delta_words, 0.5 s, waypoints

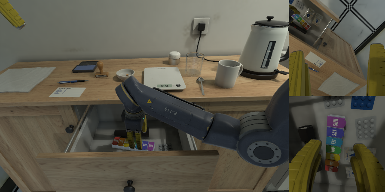R -39 492 457, 2 99 15, -21 16 -97, 59. L -308 53 308, 0 100 0, -73 0 -69, 110. Camera 1163, -2 54 84, 100 4 0

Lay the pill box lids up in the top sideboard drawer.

R left 26 up 99 near 26 tipnear 1 ccw 1 tipleft 6 close 1 L right 0
